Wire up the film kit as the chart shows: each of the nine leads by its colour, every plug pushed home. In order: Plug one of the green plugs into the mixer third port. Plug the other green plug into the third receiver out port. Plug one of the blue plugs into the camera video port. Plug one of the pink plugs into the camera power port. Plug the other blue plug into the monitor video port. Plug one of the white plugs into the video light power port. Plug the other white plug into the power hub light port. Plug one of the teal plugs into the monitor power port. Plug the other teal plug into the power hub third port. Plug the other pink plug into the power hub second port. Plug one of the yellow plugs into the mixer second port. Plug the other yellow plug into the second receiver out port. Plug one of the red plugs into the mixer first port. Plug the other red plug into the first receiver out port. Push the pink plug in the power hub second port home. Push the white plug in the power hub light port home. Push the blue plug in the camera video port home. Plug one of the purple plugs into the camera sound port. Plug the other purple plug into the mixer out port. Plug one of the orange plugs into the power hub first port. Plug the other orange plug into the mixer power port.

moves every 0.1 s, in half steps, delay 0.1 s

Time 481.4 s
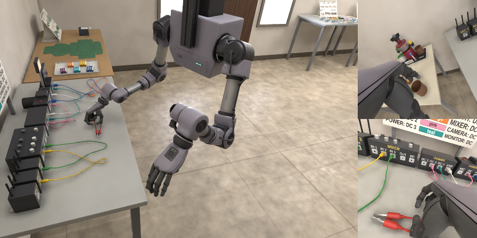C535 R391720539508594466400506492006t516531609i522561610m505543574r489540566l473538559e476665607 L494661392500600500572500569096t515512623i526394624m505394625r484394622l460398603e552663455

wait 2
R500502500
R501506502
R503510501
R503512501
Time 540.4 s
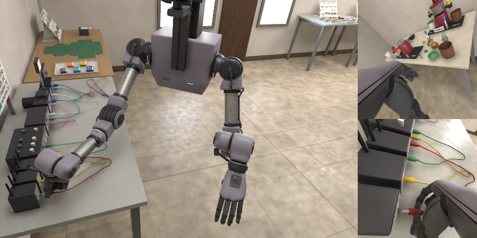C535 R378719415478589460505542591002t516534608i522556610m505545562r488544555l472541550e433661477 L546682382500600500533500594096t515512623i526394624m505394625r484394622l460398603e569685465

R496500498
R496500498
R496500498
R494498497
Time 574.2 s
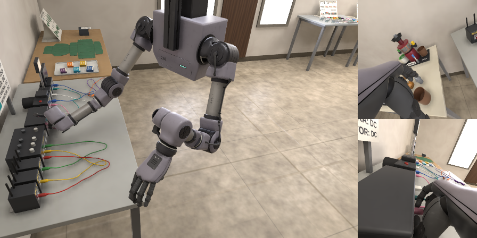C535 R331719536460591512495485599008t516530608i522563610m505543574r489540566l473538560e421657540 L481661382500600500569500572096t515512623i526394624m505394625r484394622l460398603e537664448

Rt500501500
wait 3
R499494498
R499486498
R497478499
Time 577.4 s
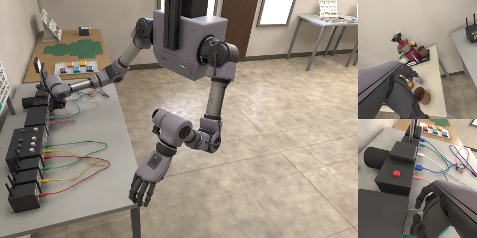C535 R327712557474590466496534594000t516535607i522557608m505543573r489540565l473538559e417656580 L481661382500600500569500572096t515512623i526394624m505394625r484394622l460398603e537664448

R509504504t501505498i500495498m500500498r500500498l500500498
R509506504t500499501i500500501m500500501r500500501l500499500
R510506501500502500500i500502502m500500501l500499501
R510506501t499497502i500504502r500500502
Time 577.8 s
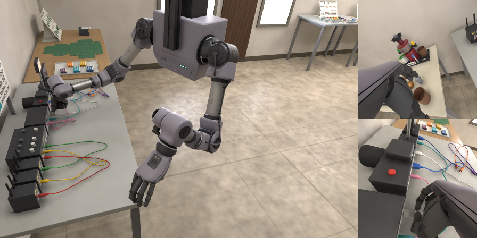C535 R329713557474590466498535594000t516535607i522557609m505544574r489540566l473537559e418656582 L481661382500600500569500572096t515512623i526394624m505394625r484394622l460398603e537664448

R509506504499502498500
R506508503
R504508502500502500500
R501508502500502500500
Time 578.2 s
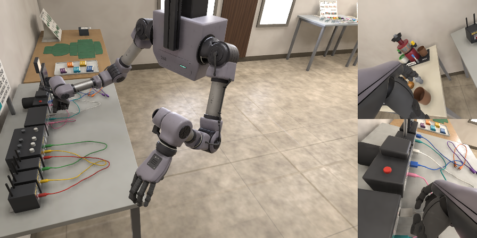C535 R330715558474590465499535593002t515534608i522558609m505544574r489540566l473537560e419657582 L481661382500600500569500572096t515512623i526394624m505394625r484394622l460398603e537664448

R501508502
R499508498
R499510498
R500510500
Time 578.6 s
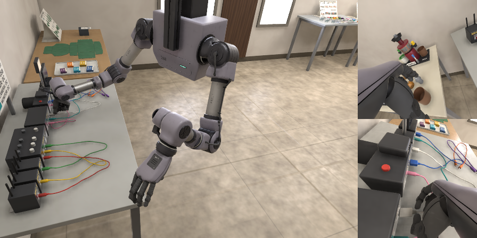C535 R330717558474590466499536593002t515534608i522558609m505544574r489540566l473537560e419657581 L481661382500600500569500572096t515512623i526394624m505394625r484394622l460398603e537664448

R501512502
R500512500
R499510498
hold
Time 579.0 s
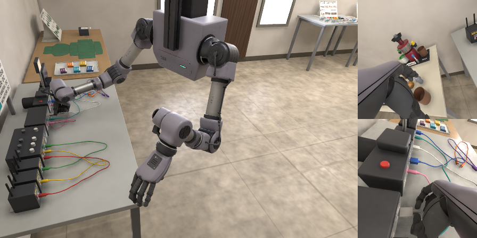C535 R330719558474590466499536593002t515534608i522558609m505544574r489540566l473537560e419658580 L481661382500600500569500572096t515512623i526394624m505394625r484394622l460398603e537664448

hold
hold
R499498498t500502500
R500498496t501504499i500497499m500500498r500500498l500501499
R499500494t500501500i500499500m500499500r500500499l500501500
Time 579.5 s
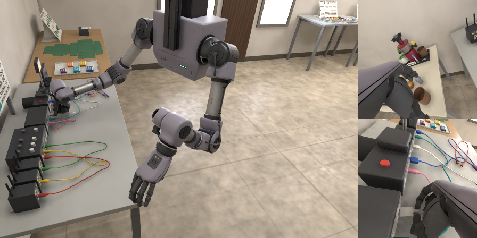C535 R330719558474590466499536593001t515535608i522558609m505544574r489540566l473537560e419658580 L481661382500600500569500572096t515512623i526394624m505394625r484394622l460398603e537664448

Rt500501500i500499500
R498500497t500499501i500500501m500500501r500500501
R497500495t500499501
hold
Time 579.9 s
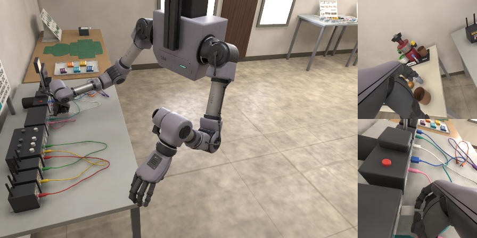C535 R330719557474590466500536593000t516537608i522557609m505543574r489540565l473538560e419658579 L481661382500600500569500572096t515512623i526394624m505394625r484394622l460398603e537664448

hold
Rt500498501
hold
hold
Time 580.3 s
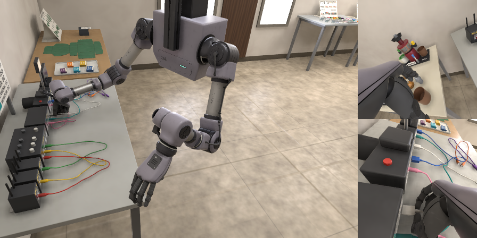C535 R330719556474590466499536593000t515536609i522557610m505544574r489540566l473538560e419658578 L481661382500600500569500572096t515512623i526394624m505394625r484394622l460398603e537664448

R497498499t501499500
hold
R495498499
R494498497
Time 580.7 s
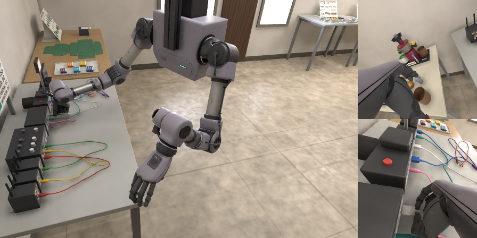C535 R329719556474590466500535593000t515535608i522557610m505544574r489540566l473538560e419658578 L481661382500600500569500572096t515512623i526394624m505394625r484394622l460398603e537664448

R492496495
hold
R491496496
hold
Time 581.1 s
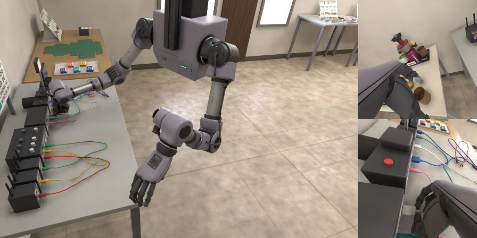C535 R329719556474590466500535594000t514536608i522557610m505544574r489540566l473538560e418658578 L482661382500600500569500572096t515512623i526394624m505394625r484394622l460398603e537664448

Rt502500500i500500499
hold
Rt503499501
Rt503499501
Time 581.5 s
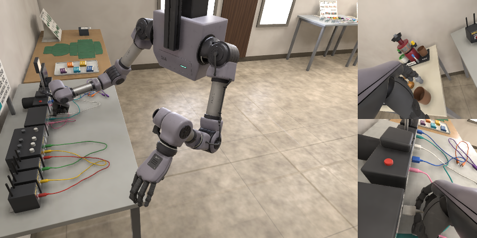C535 R329719556474590466500535594000t514536608i522558609m505544574r489540566l473538560e418658577 L482661382500600500569500572096t515512623i526394624m505394625r484394622l460398603e537664448

R489498497
R488498495t503499501
R487494494i500499500
Rt504499501
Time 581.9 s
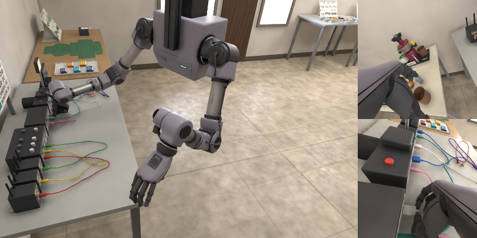C535 R329720556474590466500535594000t515536608i522558609m505544574r489540566l473538560e418657577 L482661382500600500569500572096t515512623i526394624m505394625r484394622l460398603e537664448

R485494495
hold
Ri500499501
hold
Rt505499502
Rt505497501i500501500
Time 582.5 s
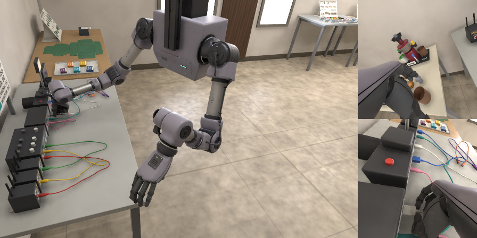C535 R329719556474590466500535594000t514536608i522557610m505544574r489540566l473538560e418657577 L482661382500600500569500572096t515512623i526394624m505394625r484394622l460398603e537664448

R491496496t505496501i500502500
R496496498
R500496500t505496502
R503498501t505496502i500501500
R504498502
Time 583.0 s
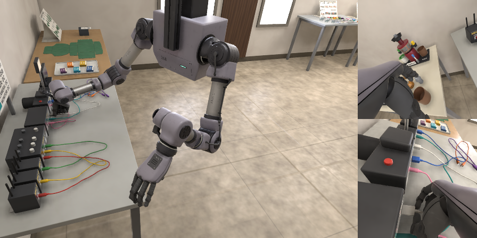C535 R330719556474590466499535594002t516534608i522559610m505544574r489540566l473538560e419658578 L482661382500600500569500572096t515512623i526394624m505394625r484394622l460398603e537664448

R504498502t502497501
hold
Rt499499500
R500500500
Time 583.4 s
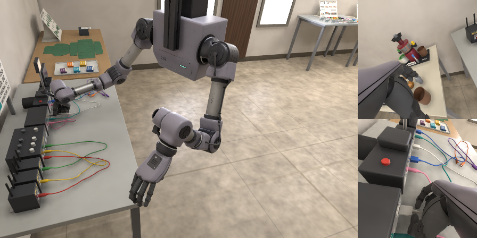C535 R330719557474590466499536593005t519531610i522560610m505544574r489540566l473538560e420658579 L481661382500600500569500572096t515512623i526394624m505394625r484394622l460398603e537664447

Rt498501499
Rt497502499
hold
hold
R501492502
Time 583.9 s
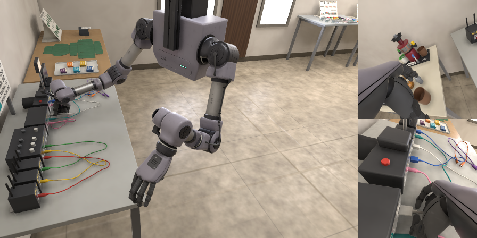C535 R331719557474590466499536593004t516533609i522560610m505544574r489540566l473538560e420658580 L481661382500600500569500572096t515512623i526394624m505394625r484394622l460398603e537664448

R501482502t500501500
R499468503501500497500
R498460508
R491462528502502496500
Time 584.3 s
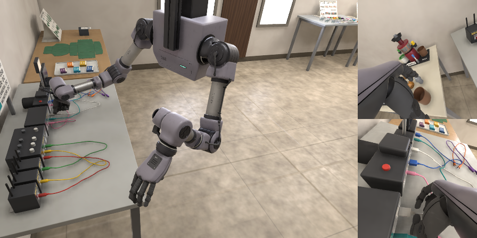C535 R330713558474591466500535594003t516533609i522560610m505544574r489540566l473538560e418656583 L481661382500600500569500572096t515512623i526394624m505394625r484394622l460398603e537664447

R487474549503502498500
R483482559
R482490557
R482494560501498502500
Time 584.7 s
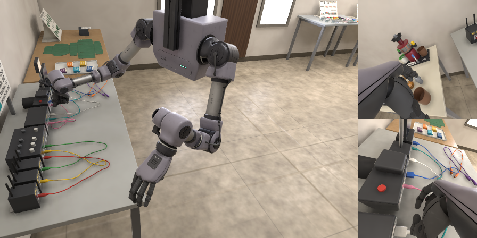C535 R327709569475591468501534594003t516533609i522560610m505544574r489540566l473538560e416651592 L481661382500600500569500572096t515512623i526394624m505394625r484394622l460398603e537664447

R480496561499498503500
R479500563497498502500
R480504561497498502500
R479510559
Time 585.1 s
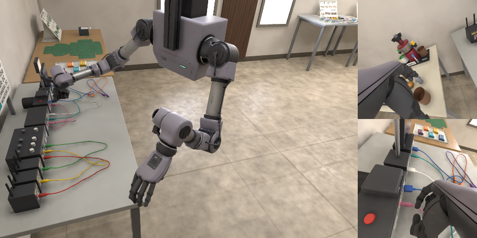C535 R323709582474590466499535594003t516533609i522560610m505544574r489540566l473538560e414645600 L481661382500600500569500572096t515512623i526394624m505394625r484394622l460398603e537664447

R481514558
R483514550502502499500
R485514541
R488512530
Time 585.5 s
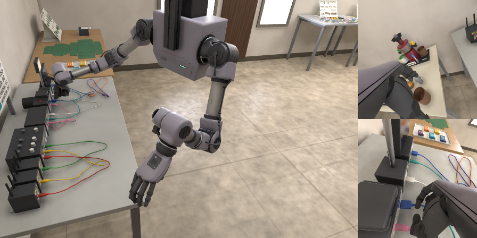C535 R319712593474591466500535594003t516533609i522560610m505544574r489540566l473538560e411643600 L481661382500600500569500572096t515512623i526394624m505394625r484394622l460398603e537664447

R492510521503500501500
R495506512
hold
hold
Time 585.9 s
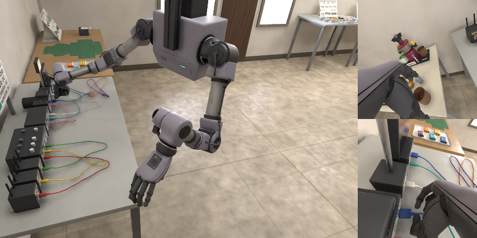C535 R317713596474591467500534594003t516533609i522560610m505544574r489540566l473538560e411643599 L481661382500600500569500572096t515512623i526394624m505394625r484394622l460398603e537664448

hold
R502504499
R501508497
R499508498
R497506499
